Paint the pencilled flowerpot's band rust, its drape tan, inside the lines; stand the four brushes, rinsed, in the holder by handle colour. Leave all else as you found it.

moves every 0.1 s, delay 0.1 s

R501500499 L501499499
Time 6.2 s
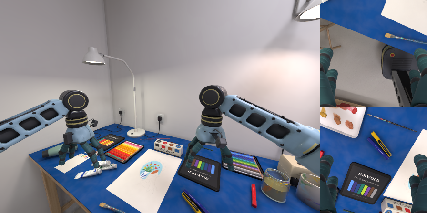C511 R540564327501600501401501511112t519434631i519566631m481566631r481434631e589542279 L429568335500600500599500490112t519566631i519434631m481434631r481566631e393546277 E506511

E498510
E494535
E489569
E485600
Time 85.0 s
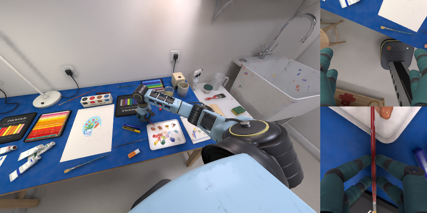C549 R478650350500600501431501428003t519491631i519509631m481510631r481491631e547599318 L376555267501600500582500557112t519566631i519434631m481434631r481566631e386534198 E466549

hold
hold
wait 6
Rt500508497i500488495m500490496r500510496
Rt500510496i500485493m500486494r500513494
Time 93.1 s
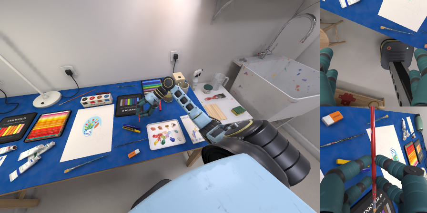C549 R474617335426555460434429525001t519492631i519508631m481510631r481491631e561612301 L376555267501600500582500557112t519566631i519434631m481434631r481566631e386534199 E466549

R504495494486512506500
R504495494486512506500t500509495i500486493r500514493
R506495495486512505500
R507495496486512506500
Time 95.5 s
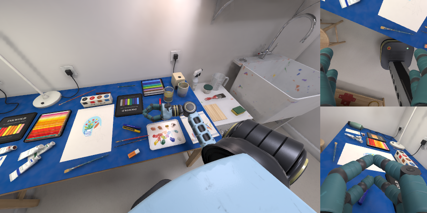C549 R484613331401510494491468594000t519494631i519505631m481507631r481494631e566622265 L376555267501600500582500557112t519566631i519434631m481434631r481566631e386534199 E466549

Rr500515492
hold
hold
Rt500508496i500488495r500512495
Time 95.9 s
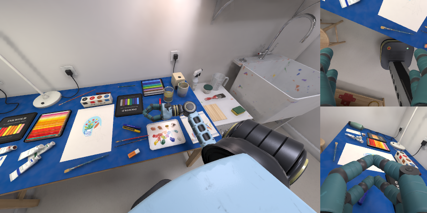C549 R483613332401510493490467594000t519495631i519504631m481506631r481495631e566622265 L376555267501600500582500557112t519566631i519434631m481434631r481566631e385534199 E466549

Rt500512496m500488495
Rt500521495i500495501m500496502r500505501
Rt500532491i500500506m500502506r500502505
Rt500535487i500501506m500502507r500497507
Rt500532485i500498503m500503505r500497505
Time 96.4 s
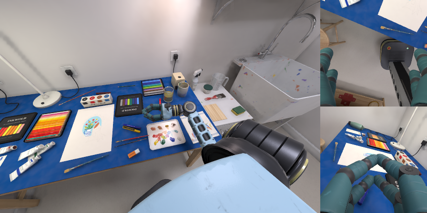C549 R483613332401510493490467594000t519508632i519516638m481508636r481494635e566622265 L376555267500600500582500557112t519566631i519434631m481434631r481566631e385534199 E466549

Ri500491500r500494503
Rt500518488i500487499r500498501
Rt500513491
Ri500484499
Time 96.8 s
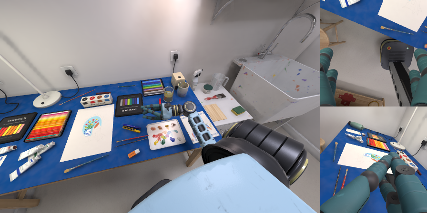C549 R483613332401510493490467594000t519519629i519529641m481510639r481489639e566622265 L376555267501600500582500557112t519566631i519434631m481434631r481566631e385534199 E466549

Ri500485499
hold
Ri500483499
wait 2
Rt500514490i500491499m500501500r500499500
Rt500498501i500501500m500512502r500488502
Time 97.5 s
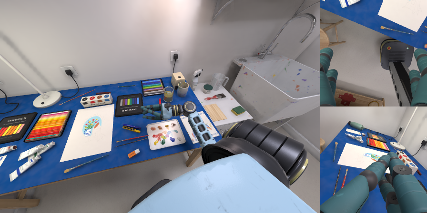C549 R483613332401510493490467594000t519518630i519528641m481510639r481490639e566622265 L376555267501600500582500557112t519566631i519434631m481434631r481566631e385534199 E466549

Rt500470510i500516498m500529500r500475501
Rt500443509i500529493m500545495r500459496
Rt500427500i500533491m500543491r500455490
Rt500443493i500522493m500528492r500465490
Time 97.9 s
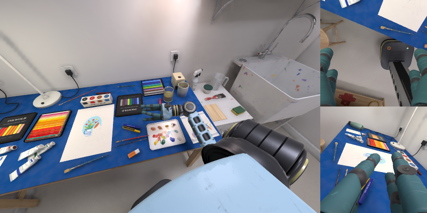C549 R483613332401510493490467594051t519479640i519546639m481542640r481461640e566622265 L376555267500600500582500557112t519566631i519434631m481434631r481566631e385534199 E466549

Rt500469492i500515494m500517494r500480493
Rt500488495m500509496
Rr500497498
Rt500506499i500494499m500494499r500507499
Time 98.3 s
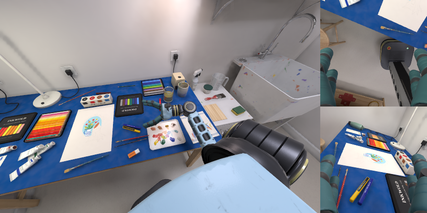C549 R483613332401510493490467594112t519435632i519565632m481565632r481435632e566622265 L376555267501600500582500557112t519566631i519434631m481434631r481566631e385534199 E466549

R500500498502499500500t500511499i500489499m500489499r500511499
R499500497504497500500t500511499r500511499
R496501495508494499500t500510499i500490499m500490499r500511499
R493501494511492499500t500512500i500489500m500489500r500512500
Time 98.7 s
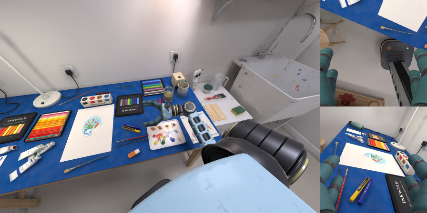C549 R483614331401511492489465593093t519446631i519555631m481555631r481445631e566622266 L376555267500600500582500557112t519566631i519434631m481434631r481566631e385534199 E466549

R490502493514489498500t500513500i500488500m500488500r500513500
R489503492517488498500t500513500i500488500m500488500r500513500
R490504492518487498500t500512500i500489500m500489500r500512500
R491504492519486498500t500512500i500489500m500488500r500512500
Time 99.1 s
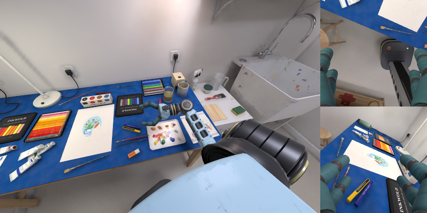C549 R480615329403515482477451584064t519462631i519542631m481542631r481460631e565621271 L376555267500600500582500557112t519566631i519434631m481434631r481566631e385534199 E466549

R491503493518486498500t500512500i500488500m500488500r500512500
R491504493518486498500t500512500i500488500m500488500r500512500
R490504494518486498500t500512500i500488500m500488500r500512500
R490505493519486498500t500510500i500487500m500487500r500512500
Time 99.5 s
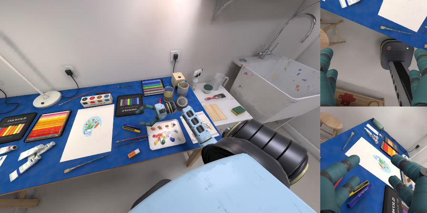C549 R476616326407522470464435567036t519477631i519529631m481528631r481473631e564621278 L376555267500600500582500557112t519566631i519434631m481434631r481566631e385534199 E466549

R491505494519486498500t500505500i500488500m500488500r500507500
R492505493519486498500t500503500i500494500m500494500r500505500
R492505494519487498500i500498499m500498499
R492505494518487498500t500505499i500494498m500494498r500507498
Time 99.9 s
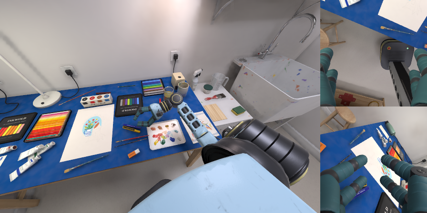C549 R473619324413531461453424544017t519484631i519517631m481517631r481482631e563619285 L376555267500600500582500557112t519566631i519434631m481434631r481566631e386534199 E466549

R493505495518486498500t500501500i500498500m500498500r500501500
R494505495518485498500r500501500
R495506495518485498500
R495507494517485498500t500499500
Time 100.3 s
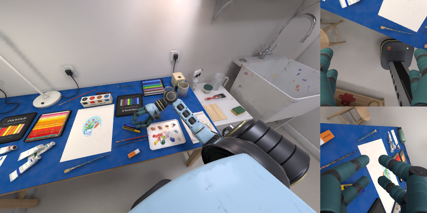C549 R471621322421542456446418519013t519486631i519515631m481515631r481485631e561617291 L376555267500600500582500557112t519566631i519434631m481434631r481566631e386534199 E466549

R494507494517485498500
R494507495517484498500
R493507495517484498500
R494507495517484498500
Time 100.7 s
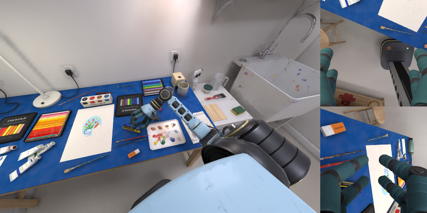C549 R469624320430553451443418492014t519485631i519516631m481515631r481485631e559615296 L376555267500600500582500557112t519566631i519434631m481434631r481566631e386534199 E466549

R495507495517485498500
R496507496517485498500
R496507497517485498500
R496507497517484499500
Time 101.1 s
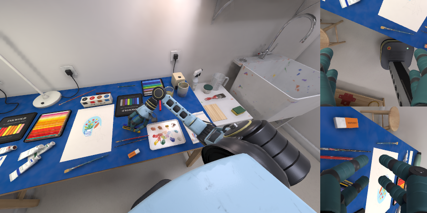C549 R467627319440564451445423466014t519485631i519516631m481515631r481485631e557613301 L376555267500600500582500557112t519566631i519434631m481434631r481566631e386534199 E466549

R497507497517484499500
R497508496517484499500
R498508496517484498500
R498508497516484497500
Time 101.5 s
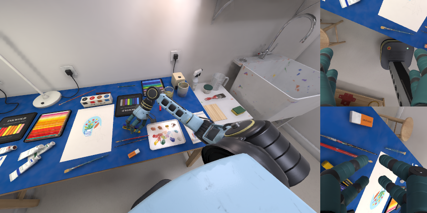C549 R466630318450574455453433443014t519485631i519516631m481515631r481485631e554611305 L376555267500600500582500557112t519566631i519434631m481434631r481566631e386534199 E466549

R499508498516484496500
R499508499515484495500
R499509499515483495500
R499508499514483494500
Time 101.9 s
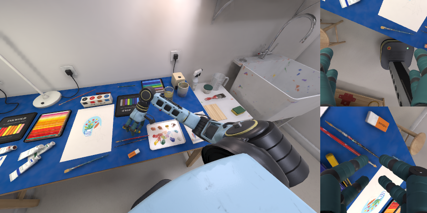C549 R465633318462584461463447423014t519485631i519516631m481515631r481485631e551608308 L376555267500600500582500557112t519566631i519434631m481434631r481566631e386534199 E466549

R499509499514483494500
R499509498514483494500
R499509498514483494500
R499509499514483494500
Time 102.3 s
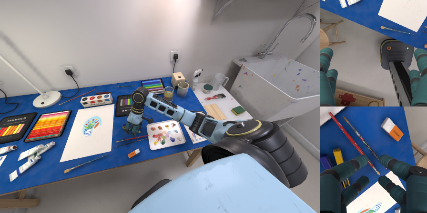C549 R465636318475592469477463410014t519485631i519516631m481515631r481485631e547606311 L376555267500600500582500557112t519566631i519434631m481434631r481566631e386534199 E466549

R500509499514483494500
R500510499515483494500
R501510498515482494500
R501510497514483494500
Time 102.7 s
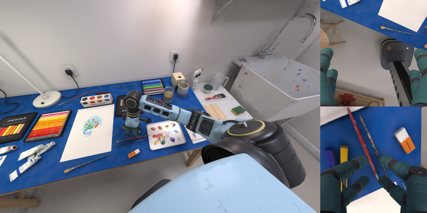C549 R465640318487597481494480402014t519485631i519516631m481515631r481485631e544604313 L376555267500600500582500557112t519566631i519434631m481434631r481566631e386534199 E466549

R502509498513484495500
R501508498512485495500
R501507499510488496500
R501506499508490497500
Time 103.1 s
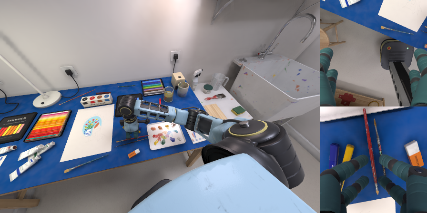C549 R465643317496600494512495401014t519485631i519516631m481515631r481485631e541602315 L376555267500600500582500557112t519566631i519434631m481434631r481566631e386534199 E466549

R501504499506493498500
R501502499
R501501499502498499500
hold
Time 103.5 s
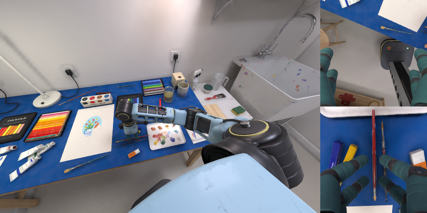C549 R465644317499600501519501402014t519485631i519516631m481515631r481485631e541602315 L376555267501600500582500557112t519566631i519434631m481434631r481566631e386534199 E466549

hold
hold
R501500500
R501502500500499501500
R501504500
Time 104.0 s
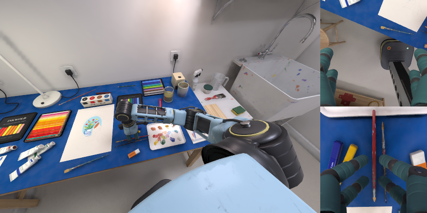C549 R465645317499600501520501402014t519485631i519516631m481515631r481485631e541602315 L376555267501600500582500557112t519566631i519434631m481434631r481566631e386534199 E466549

R501506499
R501507499
R501507499
R501508499
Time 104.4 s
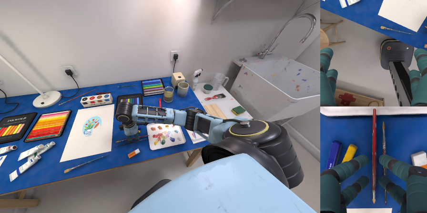C549 R465647317499600501521501402014t519485631i519516631m481515631r481485631e541602314 L376555267501600500582500557112t519566631i519434631m481434631r481566631e386534199 E466549

R501508498
R501508498
R501506499
R501505499
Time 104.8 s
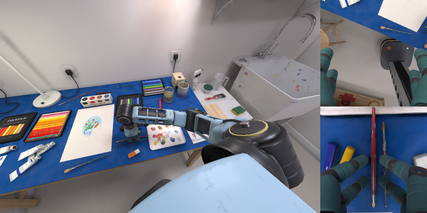C549 R465650317499600501521501402014t519485631i519516631m481515631r481485631e541603314 L376555267501600500582500557112t519566631i519434631m481434631r481566631e386534199 E466549

R501505499
R501504499
R501503500
R501499500
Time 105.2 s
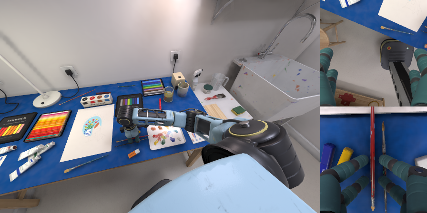C549 R465651317499600501521501402013t519485631i519515631m481515631r481485631e541603313 L376555267501600500582500557112t519566631i519434631m481434631r481566631e386534199 E466549

R501499500
hold
hold
hold
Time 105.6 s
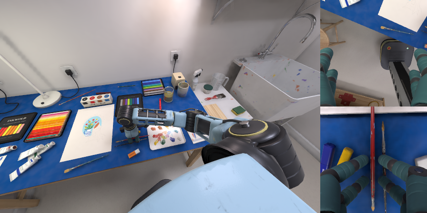C549 R465651317499600501521501402013t519485631i519515631m481515631r481485631e541603313 L376555267501600500582500557112t519566631i519434631m481434631r481566631e386534199 E466549

hold
hold
hold
hold
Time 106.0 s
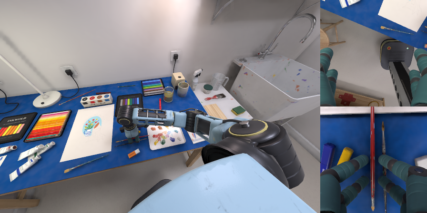C549 R465651317499600501521501402014t519485631i519515631m481515631r481485631e541603313 L376555267501600500582500557112t519566631i519434631m481434631r481566631e386534199 E466549

hold
Rt500501500i500499500m500499500
R501499500i500497499m500497499r500502499
R501499501t500505498i500492497m500492497r500507497
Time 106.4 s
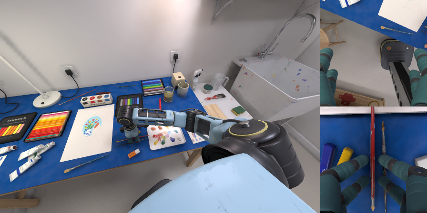C549 R465651317499600501521501402013t519486631i519514631m481514631r481485631e541603313 L376555267501600500582500557112t519566631i519434631m481434631r481566631e386534199 E466549

Rt500508497i500487495m500487495r500513495
R501499502t500508496i500487494m500487494r500513495
Rt500498501i500502501m500502501r500497502
R500500500t500499501i500501501m500499500r500500501
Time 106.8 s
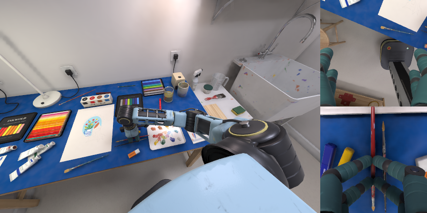C549 R465651317499600501521501402000t519492628i519504627m481506628r481493628e541603314 L376555267501600500582500557112t519566631i519434631m481434631r481566631e386534199 E466549

R501501499t500496502i500504503m500503502r500497502
R501501499t500501500i500498500m500497499r500503499
R502501500t500498501i500505502m500505502r500497501
R501501500t500499501i500505502r500497502
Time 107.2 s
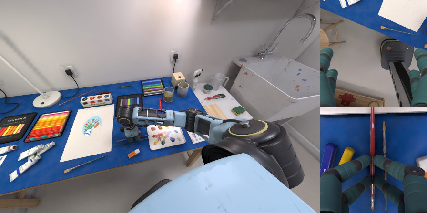C549 R465651317499600501521501402001t519490630i519507629m481507629r481491629e541603314 L376555267501600500582500557112t519566631i519434631m481434631r481566631e386534199 E466549

R501502500i500506502r500496502
Ri500503501r500498501
R501501500
R501501500
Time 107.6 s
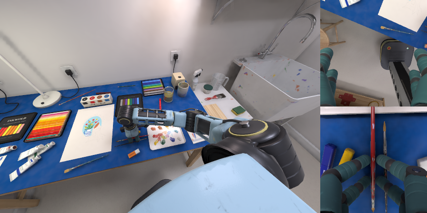C549 R465652317499600501521501402008t519488631i519512631m481511631r481488631e541603313 L376555267501600500582500557112t519566631i519434631m481434631r481566631e386534199 E466549

hold
R501502500
R501502500
R502502500
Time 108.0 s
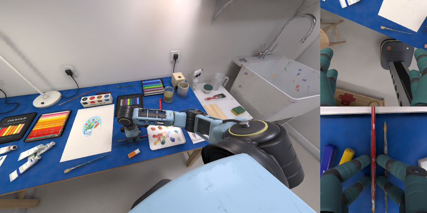C549 R465652318499600501521501402007t519488631i519511631m481511631r481488631e541603313 L376555267501600500582500557112t519566631i519434631m481434631r481566631e386534199 E466549

R502502500
R501500500
hold
Rm500501501
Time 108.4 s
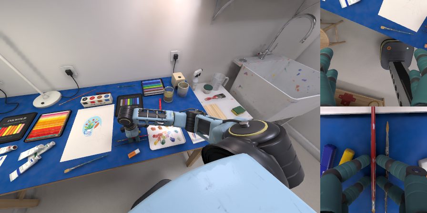C549 R465652318499600501521501402007t519488631i519511631m481511631r481488631e541603314 L376555267501600500582500557112t519566631i519434631m481434631r481566631e386534199 E466549

Ri500502501
hold
hold
Rt500504500i500496500m500496500r500504500
Ri500495500m500495500
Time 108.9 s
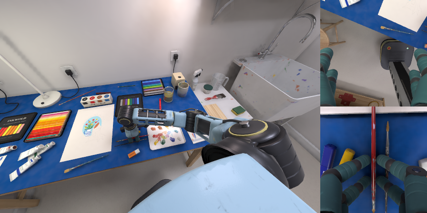C549 R465652318498600501521501402007t519488631i519512631m481512631r481488631e541603313 L376555267501600500582500557112t519566631i519434631m481434631r481566631e386534199 E466549

R502500500t500504500m500495500r500505500
Rt500501499i500497498m500497498r500503498
Rt500503498i500495497m500495497r500505497
hold
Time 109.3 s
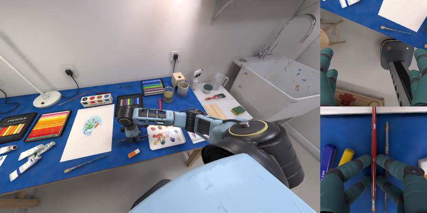C549 R465652318498600501521501402004t519490631i519510631m481510632r481490631e541603314 L376555267501600500582500557112t519566631i519434631m481434631r481566631e386534199 E466549

R501500500r500504498
Rt500502499
hold
hold
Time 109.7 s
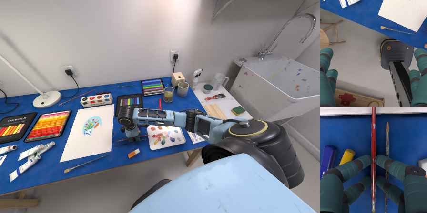C549 R465652318498600501521501402003t519490631i519510631m481510631r481490631e541603313 L376555267501600500582500557112t519566631i519434631m481434631r481566631e386534199 E466549

hold
R500499500
R500498499
R501497499
R501496499
R502496500
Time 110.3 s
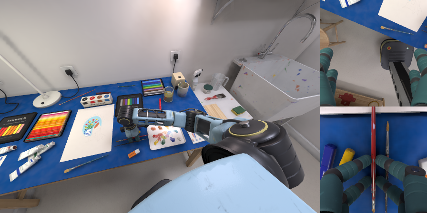C549 R465652318499600501521501402003t519490630i519510631m481510631r481490631e541603314 L376555267501600500582500557112t519566631i519434631m481434631r481566631e386534199 E466549

R501496500
hold
hold
hold
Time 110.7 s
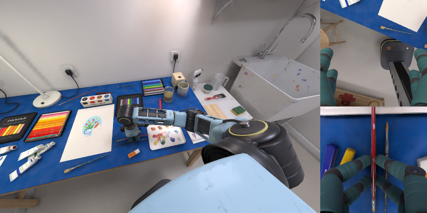C549 R465651318499600501521501402003t519490630i519510631m481510631r481490631e541603314 L376555267501600500582500557112t519566631i519434631m481434631r481566631e386534199 E466549

R501499500
R502498500
R502498499
R501498499
hold
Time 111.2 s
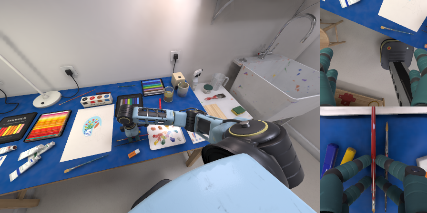C549 R465650318498600501521501402003t519490630i519510631m481510631r481490631e541603314 L376555267501600500582500557112t519566631i519434631m481434631r481566631e386534199 E466549

R501499499
hold
R502498499
hold
R501497499
R501497500
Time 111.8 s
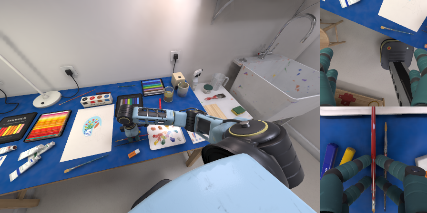C549 R465650317498600501521501402003t519490630i519510631m481510631r481490631e541603314 L376555267501600500582500557112t519566631i519434631m481434631r481566631e386534199 E466549

hold
R501498500
R500498500
R500498500
